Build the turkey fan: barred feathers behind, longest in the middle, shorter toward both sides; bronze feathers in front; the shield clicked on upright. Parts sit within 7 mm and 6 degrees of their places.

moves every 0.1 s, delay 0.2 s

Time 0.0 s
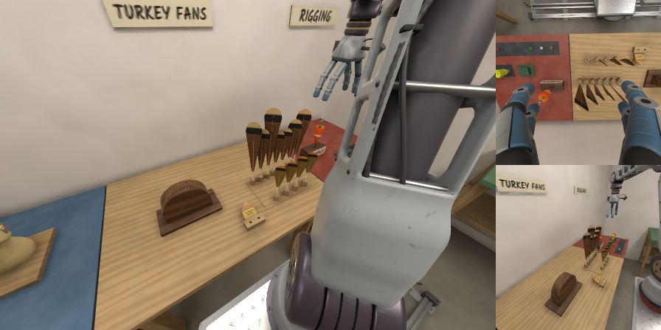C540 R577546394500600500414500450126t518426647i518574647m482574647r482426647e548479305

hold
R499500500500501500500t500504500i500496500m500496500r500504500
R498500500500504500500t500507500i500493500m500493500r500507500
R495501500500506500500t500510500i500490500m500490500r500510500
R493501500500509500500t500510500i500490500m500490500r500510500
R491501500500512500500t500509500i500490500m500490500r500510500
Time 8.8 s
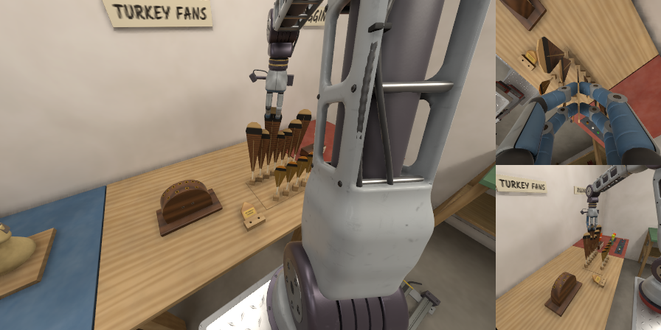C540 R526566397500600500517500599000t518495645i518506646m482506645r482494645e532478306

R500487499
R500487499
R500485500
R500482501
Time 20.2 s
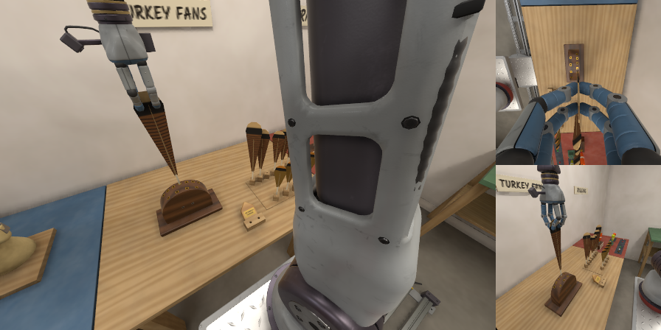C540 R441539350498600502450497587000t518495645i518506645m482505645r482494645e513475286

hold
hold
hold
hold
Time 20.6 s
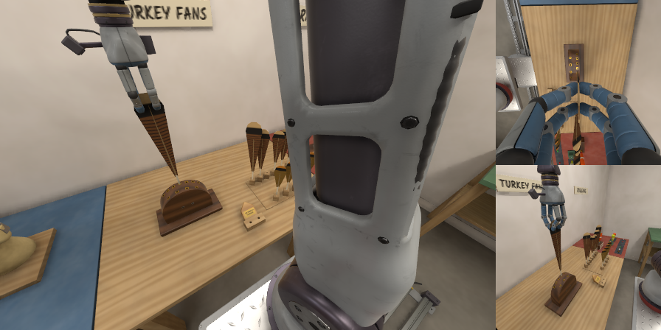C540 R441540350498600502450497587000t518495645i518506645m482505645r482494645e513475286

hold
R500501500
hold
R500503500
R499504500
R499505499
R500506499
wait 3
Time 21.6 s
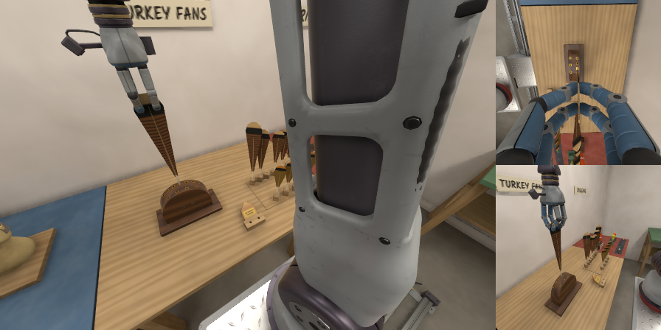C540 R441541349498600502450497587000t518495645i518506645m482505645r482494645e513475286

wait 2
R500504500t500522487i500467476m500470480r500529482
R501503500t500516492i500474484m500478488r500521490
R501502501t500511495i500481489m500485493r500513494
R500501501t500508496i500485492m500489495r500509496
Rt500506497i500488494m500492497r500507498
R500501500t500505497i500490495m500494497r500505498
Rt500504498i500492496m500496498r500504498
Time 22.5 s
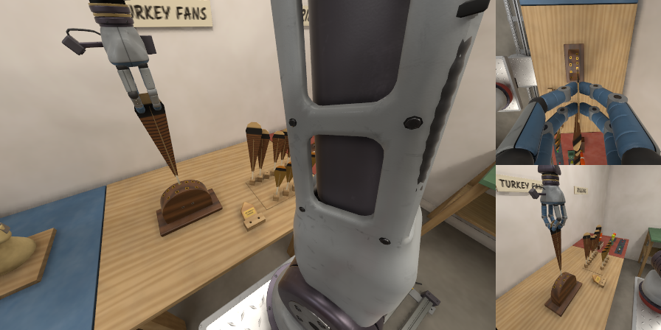C540 R441540350498600502450497587000t518494646i518506646m482506646r482493646e513475285

Ri500494498m500497499r500504499
Rt500503499i500495498m500497499r500503499
Ri500496498m500498499r500502499
Ri500496498r500502499
Rt500503499
Ri500496499m500498500
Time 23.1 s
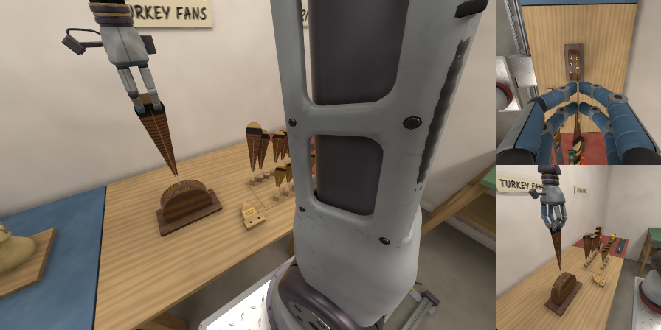C540 R441540350498600502450497587000t518493646i518507646m482507646r482492646e513475285

R500500500r500502500
R500499500
R500498500t500502499i500496498
R500498501m500498499
R499498501
Ri500497499
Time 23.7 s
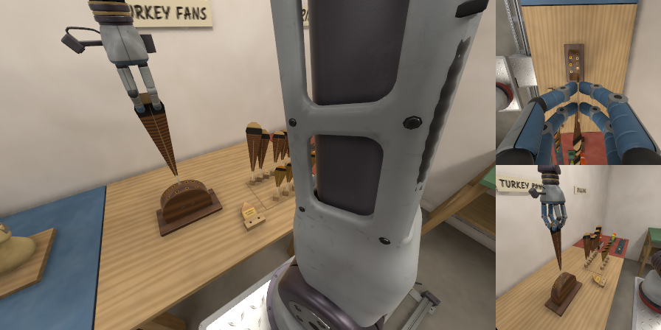C540 R441540350498600502450497587000t518493646i518507646m482507647r482492647e513475285

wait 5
Rt500509496i500487494m500488495r500512495
Rt500519490i500473484m500475485r500525485
R500501500t500528482i500462472m500463473r500537473
R500502500t500528481i500461470m500462472r500538472
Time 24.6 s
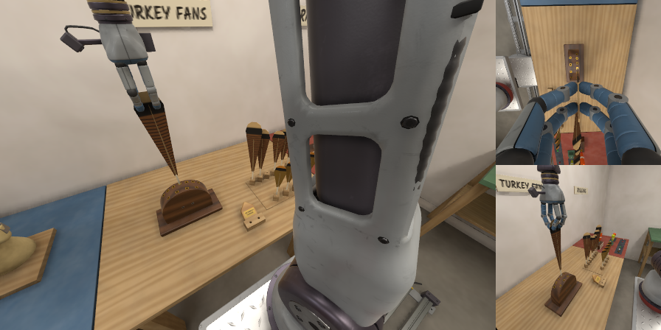C540 R441539350498600502450497587000t518493646i518507646m482507646r482493646e513475286

R500503500t500527482r500537473
R500504499
R500504499
hold
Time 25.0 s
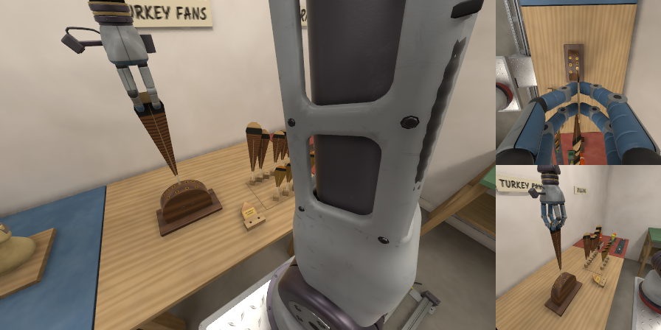C540 R441540350498600502450497587000t518495645i518506645m482506645r482494645e513475286

R500503500
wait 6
R500501501
R500500501t500521488i500469480m500470481r500529482
R500500500t500507497i500488495m500489495r500511495
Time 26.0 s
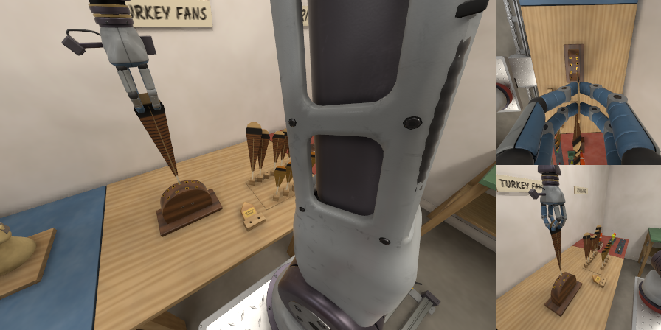C540 R441540350498600502450497587000t518495645i518506645m482506645r482494645e513475285

Rt500499500i500500501m500500501r500501500
R500500500i500501500m500501500r500499500
Rt500500499
Rt500500499i500500499m500500499r500500499
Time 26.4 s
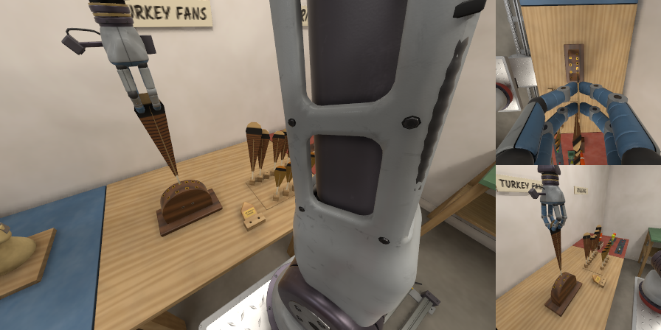C540 R441540350498600502450497587000t518493646i518507647m482507646r482493646e513475286

Rt500498499i500502499m500502499r500498499
Rt500493500i500507500m500507500r500493500
Rt500487501i500512500m500513500r500487500
Rt500490501i500510501m500510501r500490501
hold
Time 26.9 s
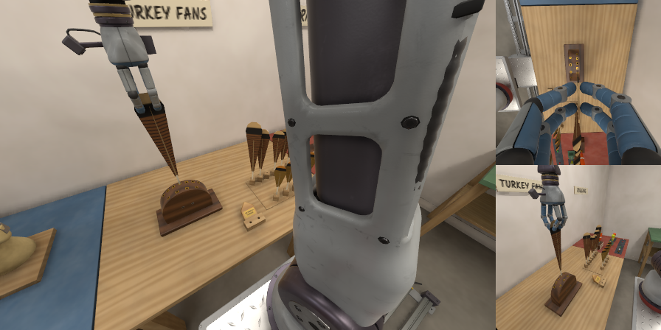C540 R441540350498600502450497587008t518488645i518512646m482512646r482488646e513475286

hold
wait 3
R500498500
R501495500
R501491500
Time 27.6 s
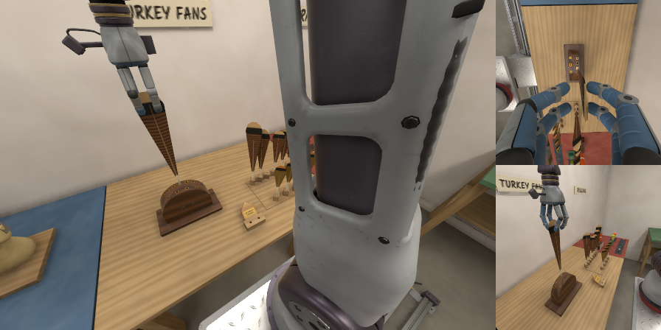C540 R441540350498600502450497587024t518480646i518520646m482520646r482480646e513475286

R500487499
R499483499
R499479499
R499478499
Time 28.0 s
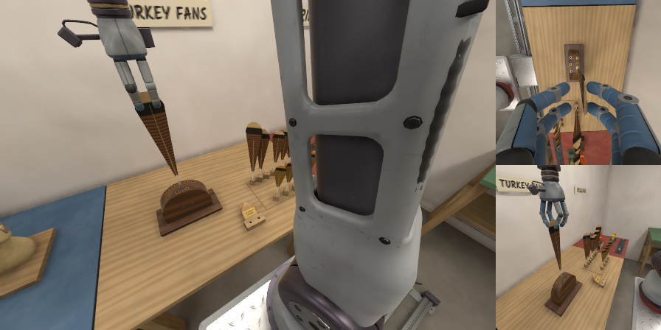C540 R441537350498600502450497587024t518480646i518520646m482520646r482480646e513475285

R500480500
R500485500
R501490500
R500494500
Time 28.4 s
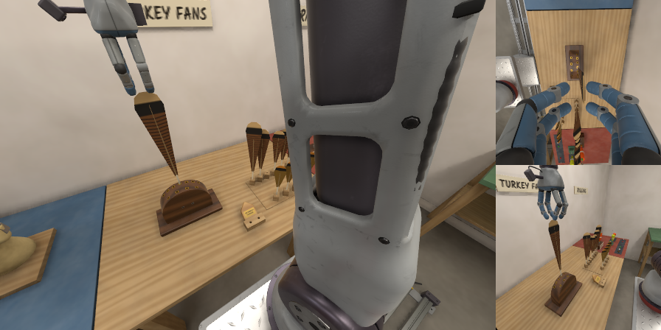C540 R441528349498600502450497587024t518480646i518520646m482520646r482480646e513475286

hold
hold
hold
hold
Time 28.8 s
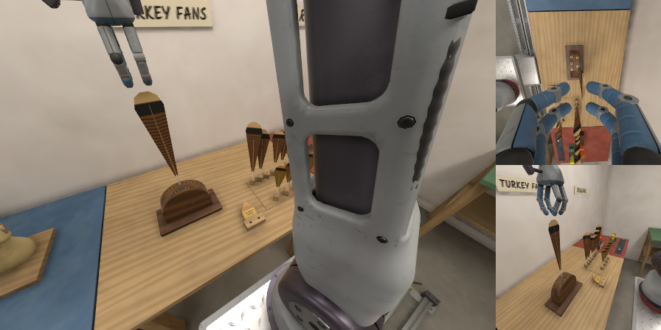C540 R441525349498600502450497587024t518480646i518520646m482520646r482480646e513475286

R506501503500501499500
R512500506500502499500
R518499510499503500500
R523499513499505500500
R531500517499507500500
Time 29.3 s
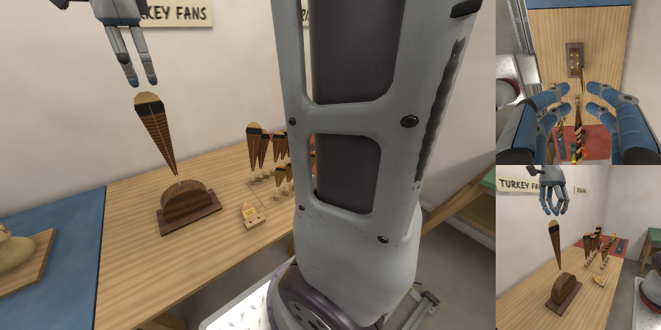C540 R444525351499600502452498588024t518480646i518520646m482520646r482480646e513475286

R537500520500507499500
R540503521500508499500
R539507521500509499500
R538511522500510499500
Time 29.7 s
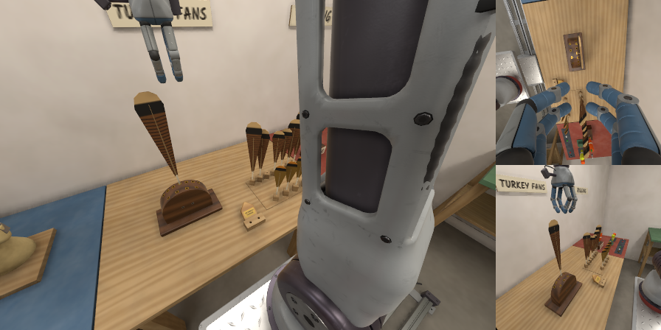C540 R458525359499600501461499592024t518480646i518520646m482520646r482480646e518474286

R536515522500511499500
R535520520500512500500
R533524518500512500500
R532525518500512500500
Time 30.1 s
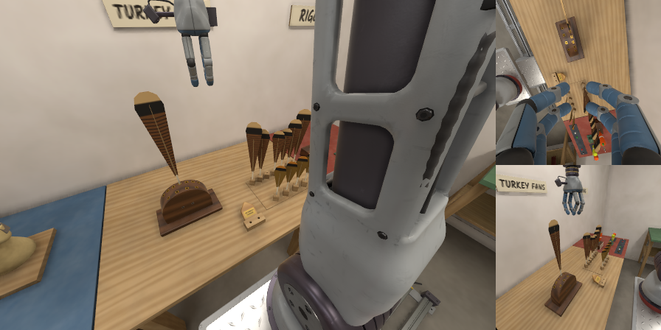C540 R474530368499600500475500597024t518480646i518520646m482520646r482480646e522473286

R533525519500512499500
R534525518500512499500
R533524517501511499500
R532522517501511500500
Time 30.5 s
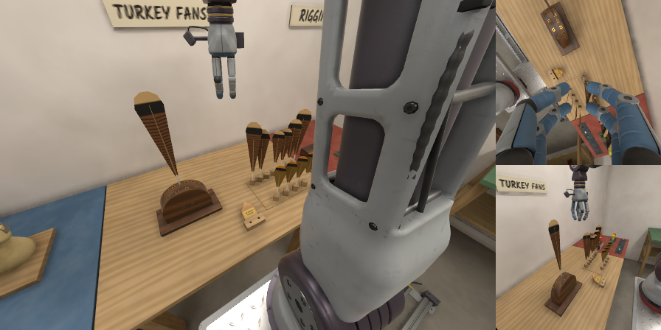C540 R489541376500600499493501600024t518480646i518520646m482520646r482480646e525473288

R531523518500512500500
R529527517500511500500
R525530513501509499500
R517530508501506499500
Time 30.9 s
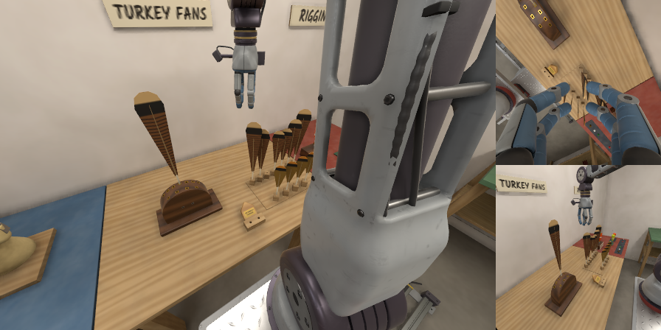C540 R502551383499600500510500599024t518480646i518520646m482520646r482480646e527474292

R509528504i500499500m500499500r500501500
R503523501
R500517500500500500500t500506498i500489497m500490497r500510497
R499514500t500500501i500499500m500499500r500501500
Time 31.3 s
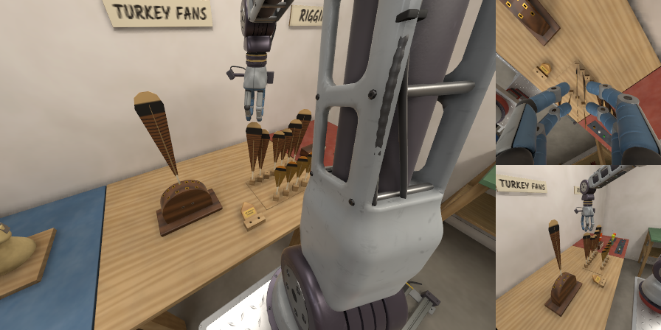C540 R509564386500600500518500598023t518480646i518520646m482519646r482481646e528475297

R499514499t500500501i500500501
R499513498t500507498i500489496m500489496r500511496
R499510499t500501500i500501501m500501501r500499501
R500508500t500504499i500495498m500495499r500505499
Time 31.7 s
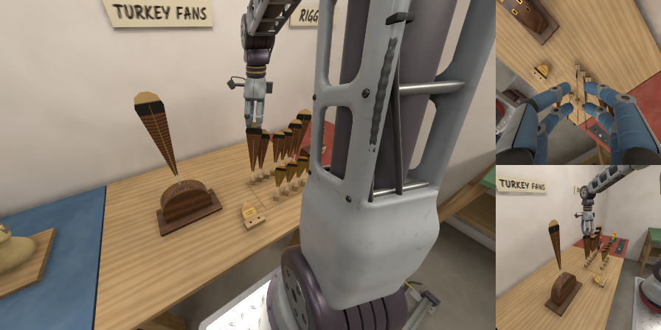C540 R509570386500600500518500598019t518481647i518516646m482516646r482484646e528476299

R500506501t500497502i500507503m500507503r500493503
Rt500498501i500505501
hold
Rm500502500
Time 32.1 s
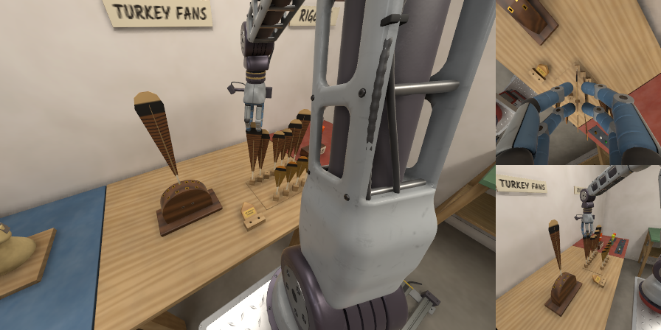C540 R509573386500600500518500598013t518485646i518514646m482514646r482486646e527476300

hold
Rt500502500i500499500m500498500r500502500
Rt500505500i500496500m500495500r500505500
hold
Rt500505500i500496500m500495500r500506500
Rt500505500i500495500m500495500r500506500
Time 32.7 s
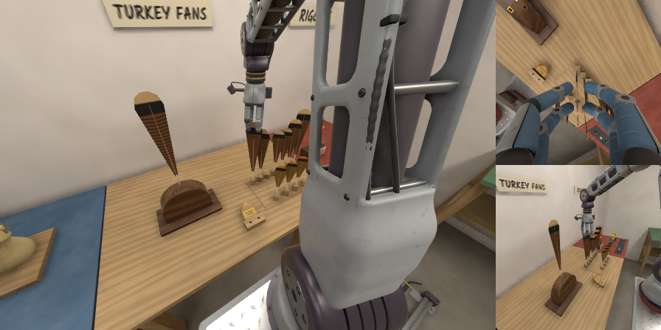C540 R509573386500600500518500598013t518486647i518515646m482514647r482486647e527476300

Rt500505500m500495500r500506500
Rt500505500i500495500m500495500r500506500
Rt500501500i500495500m500495500r500502500
Rt500499500i500495500
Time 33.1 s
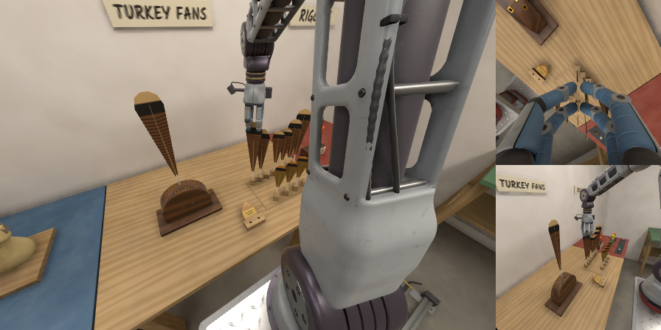C540 R509573386500600500518500598003t518492647i518510646m482509647r482491647e527476300

Rt500502499i500499499m500497499r500504498
Rt500515494i500485492m500483491r500521490
Rt500525486i500471481m500469479r500535477
Rt500531479i500462471m500460468r500543467
Rt500529480r500541468
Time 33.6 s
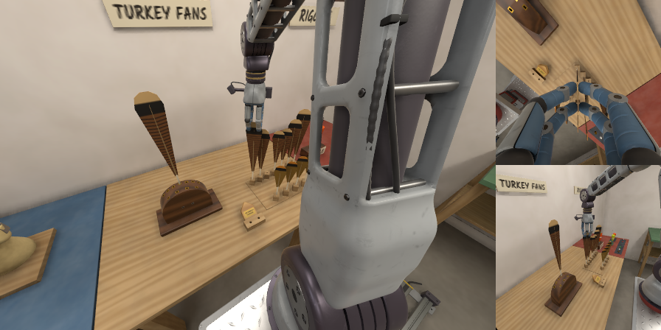C540 R509573386500600500518500598000t518493647i518507646m482506647r482493647e527476300

Rt500528481m500460469
Rr500540469
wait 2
R500497500
R500495500
R500492500
R500489500
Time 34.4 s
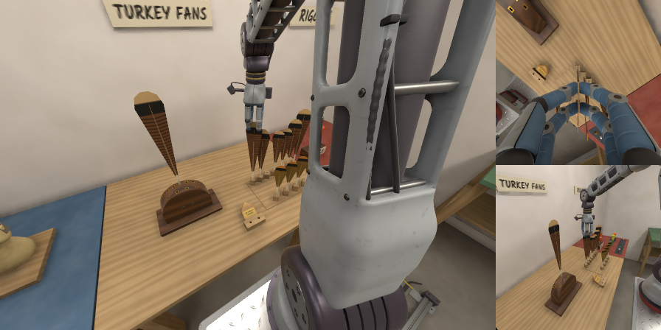C540 R509573386500600500517500598000t518495646i518506645m482506646r482495646e527476300

R500483499
R500476499
R496467500500499500500
R491463501500497500500
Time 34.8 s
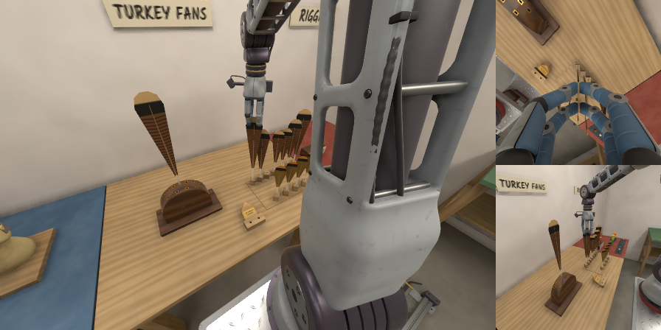C540 R509567386500600500518500598000t518495646i518506645m482506646r482495646e528476298

R483466502500495500500
R476472503500492500500
R470477503499490500500
R468478503499490500500
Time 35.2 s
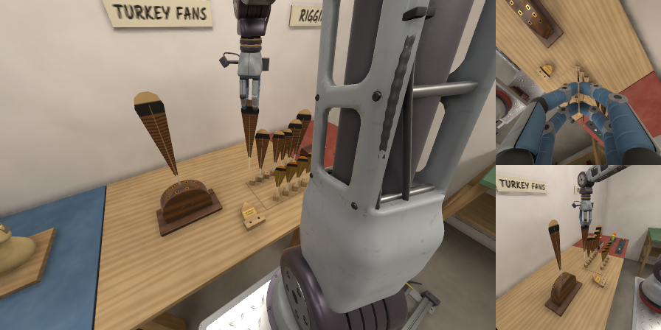C540 R503553386500600501512499599000t518495646i518506645m482506646r482495646e527475295

R467479504500490500500
R467478504500490500500
R465479503500490500500
R464481502500490500500
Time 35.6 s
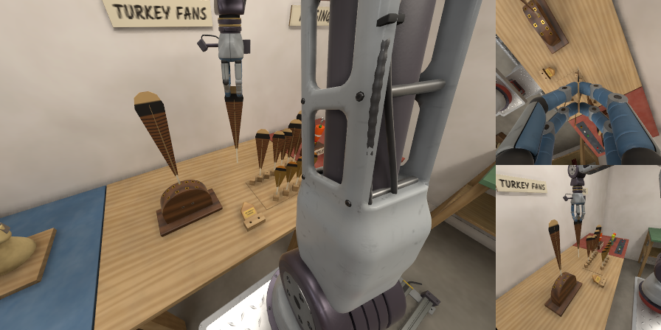C540 R489543388500600500497500600000t518495646i518506645m482506646r482495646e523476299

R463483499500490499500
R463487496501491498500
R463491492501492498500
R463494490501493498500
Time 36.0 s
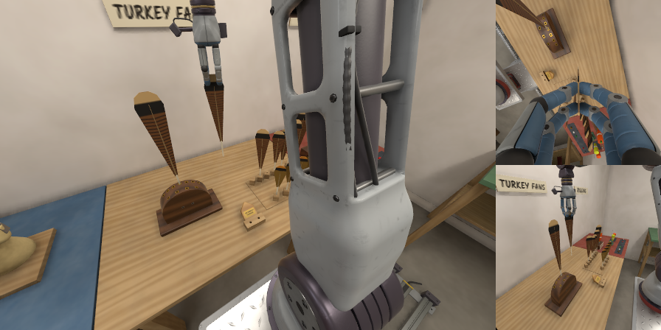C540 R474535388501600501482500598000t518495646i518506645m482506646r482495646e517479303

R463497486501494497500
R464497482502494496500
R465498481502494496500
R464500481502495497500
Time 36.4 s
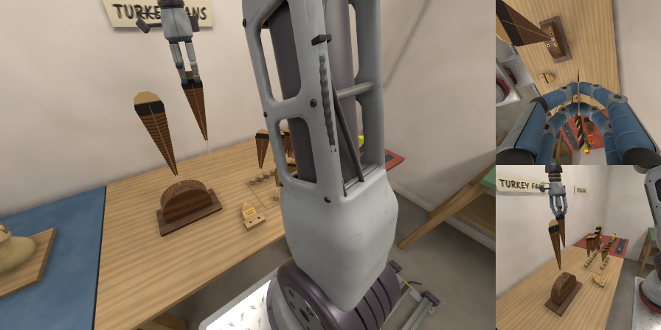C540 R458532383506600503472499596000t518495646i518506645m482506646r482495646e509481304

R464501481501495497500
R465500480501495496500
R464501481502495496500
R464500480502495497500
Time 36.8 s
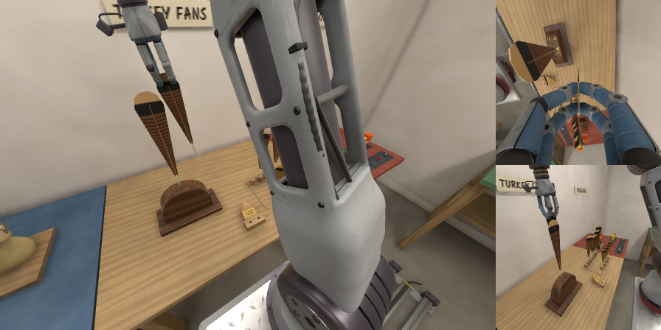C540 R443532375511599506464498593000t518495646i518506645m482506646r482495646e501483303

R465500479501495496500
R466499479501495496500
R466500478502495496500
R468501476502495497500
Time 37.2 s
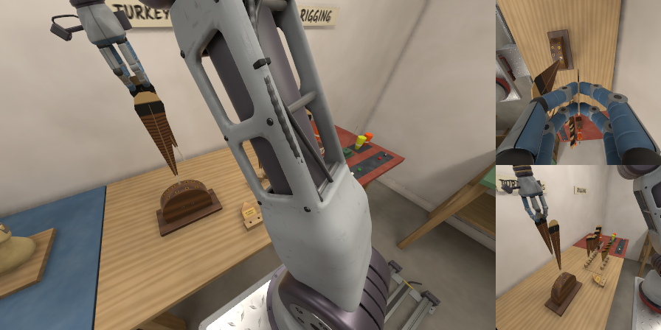C540 R428532366517598510457498590000t518495646i518506645m482506646r482495646e492486302

R474502471501495497500
R483503466501496498500
R496505463501498499500
R506506464
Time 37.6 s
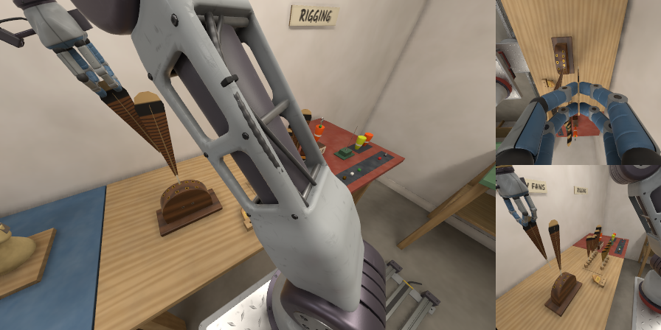C540 R416533355520597513451498587000t518495646i518506645m482506646r482495646e482490299

R511506469
R510507475
R508508484
R505509493
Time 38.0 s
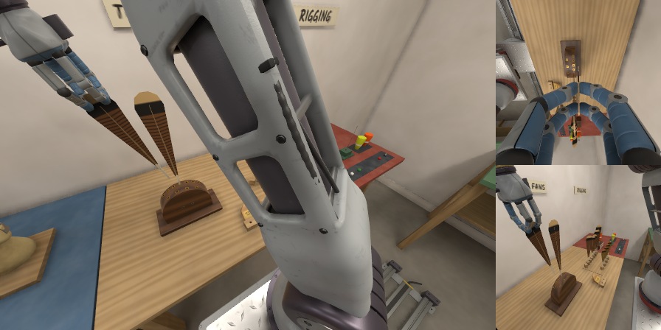C540 R418535341521597515450498586000t518495646i518506645m482506646r482495646e488484290

R502507498
hold
hold
hold
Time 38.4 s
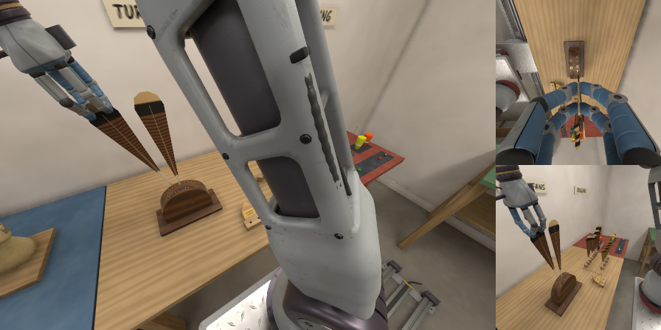C540 R420538337521597514450498587000t518495646i518506645m482506646r482495646e492482287

hold
R501501500
R502503499
R502504499
R502503499t500527482i500463473m500460468
R501503500
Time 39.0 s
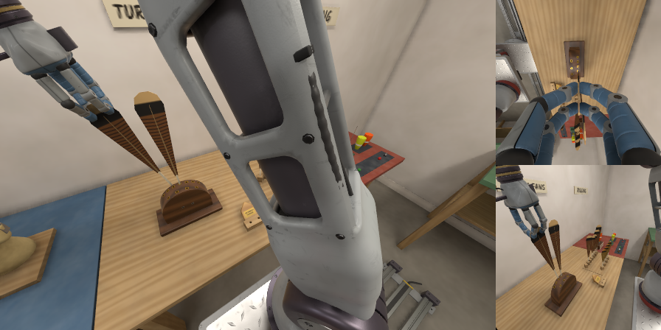C540 R420539337521597514450498587000t518495646i518506645m482506646r482495646e492482287

R501503500
hold
hold
hold
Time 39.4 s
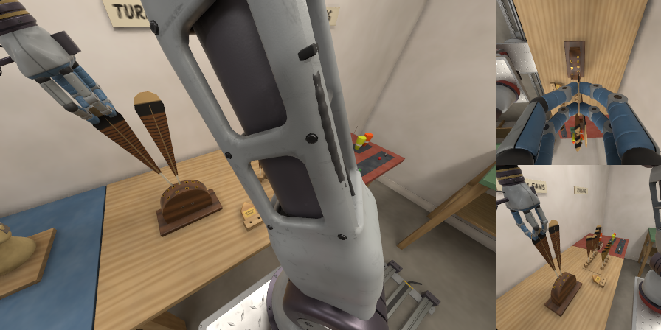C540 R421540337521597514450498587000t518495646i518506645m482506646r482495646e493481287

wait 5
R499501500
hold
hold
R501501500
R501502500
R500502500
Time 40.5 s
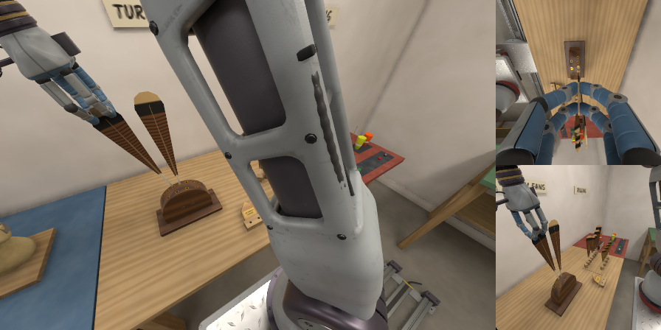C540 R420541337521597514450498587000t518495646i518506645m482506646r482495646e492482287

hold
R500502500
R500502501
R500502501
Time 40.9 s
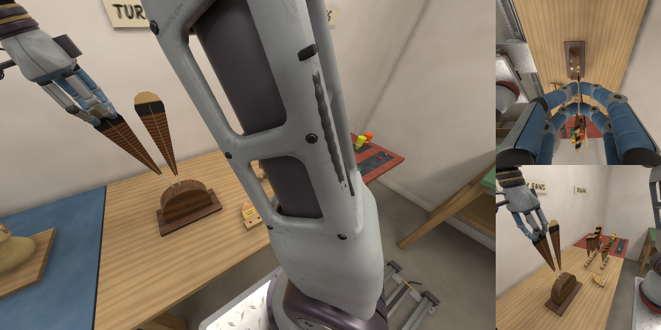C540 R421541337521597514450498587000t518495646i518506645m482506646r482495646e493481287

R500502501
R501502500
hold
hold
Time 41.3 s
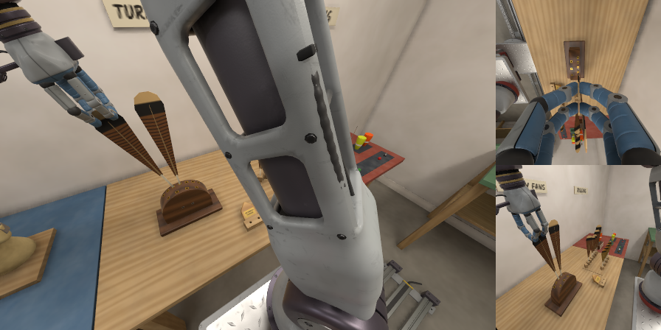C540 R421542338521597514450498587000t518495646i518506645m482506646r482495646e492482287

R500501500
hold
hold
hold
R500501500
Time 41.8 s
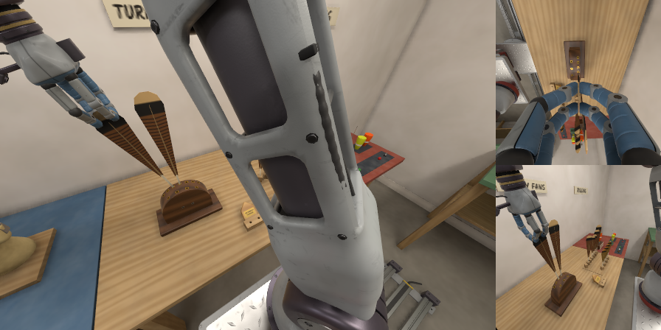C540 R421543337521597514450498587000t518495646i518506645m482506646r482495646e493481287

R501502500
R501504500
R501505500
R501506501
R501506501
